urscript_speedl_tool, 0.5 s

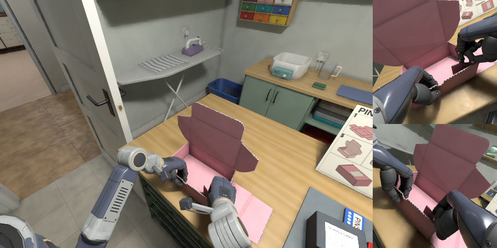R 83 571 306, -14 93 33, 34 -27 90, 0, tips 20 45 80, 17 48 124, 6 44 74, -10 40 66, -23 39 60. L -20 588 358, 22 96 -16, -69 4 -72, 0, tips 17 -41 124, 21 -53 125, 3 -53 125, -12 -53 120, -28 -51 109. Base. Head 14 40. Camera 1488, 0 65 76, 100 0 0

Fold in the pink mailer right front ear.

speedl(in_tool([0.025, -0.016, 0.003, 0.00, 0.00, -0.01]), a=5) # right
rq_move(255) # right
set_thumb([0.002, -0.001, -0.001]) # right
set_index([0.000, 0.000, 0.000]) # right
set_middle([0.000, 0.000, 0.000]) # right
set_ring([0.000, 0.000, 0.000]) # right
set_little([0.000, 0.000, 0.000]) # right
speedl(in_tool([-0.001, 0.000, 0.000, 0.00, 0.00, 0.00]), a=5) # left
rq_move(255) # left
set_thumb([0.000, 0.000, 0.000]) # left
set_index([-0.001, 0.004, -0.001]) # left
set_middle([0.001, -0.001, 0.002]) # left
set_ring([0.000, 0.000, 0.000]) # left
set_little([0.000, 0.000, 0.000]) # left
set_base([0.000, 0.000, 0.000])
set_head([0.00, 0.00])
